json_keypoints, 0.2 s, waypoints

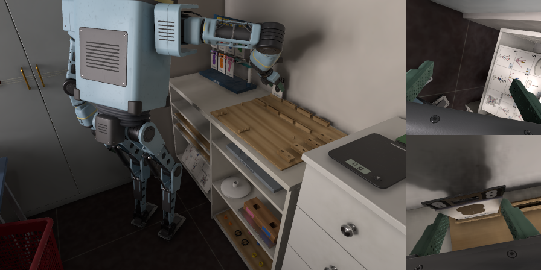R 475 -549 863, 54 -35 -77, -55 -84 0, 74. L 132 298 441, 55 -22 -80, 66 -48 58, 110. Base. Camera -882 -819 1435, 74 39 -55, 45 -89 -3
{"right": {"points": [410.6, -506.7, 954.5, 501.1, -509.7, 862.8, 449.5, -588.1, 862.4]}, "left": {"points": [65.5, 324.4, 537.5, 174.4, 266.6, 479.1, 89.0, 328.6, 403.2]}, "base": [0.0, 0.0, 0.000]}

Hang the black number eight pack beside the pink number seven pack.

{"right": {"points": [411.1, -505.0, 972.0, 498.7, -513.9, 880.3, 451.9, -583.9, 881.0]}, "left": {"points": [65.6, 323.8, 537.6, 174.5, 266.0, 479.1, 89.1, 328.0, 403.2]}, "base": [0.0, -0.1, 0.000]}
